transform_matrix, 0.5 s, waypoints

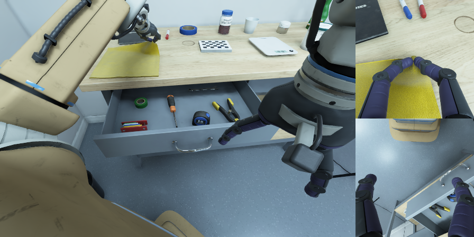R 284 12 258, 0 0 -100, 0 100 0, 126, tips 0 -74 146, 0 74 147. L 633 627 218, 66 40 -63, 51 -86 0, 0, tips 0 6 147, 0 -10 147. Camera 98 52 497, 53 42 -74, 62 -79 0
right matrix: -1.000 -0.001 -0.003 0.284 -0.001 1.000 -0.003 0.012 0.003 -0.003 -1.000 0.258; gripper: 0.126; thumb: 0.000 -0.074 0.146; index: 0.000 0.074 0.147
left matrix: 0.543 0.513 0.664 0.633 0.324 -0.858 0.398 0.627 0.774 -0.001 -0.633 0.218; gripper: 0.000; thumb: 0.000 0.006 0.147; index: 0.000 -0.010 0.147

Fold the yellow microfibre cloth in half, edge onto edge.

right matrix: -1.000 -0.001 -0.002 0.284 -0.001 1.000 -0.001 0.011 0.002 -0.001 -1.000 0.258
left matrix: 0.489 0.513 0.706 0.572 0.290 -0.858 0.423 0.560 0.823 -0.003 -0.568 0.245; thumb: 0.000 -0.022 0.130; index: 0.000 0.029 0.121
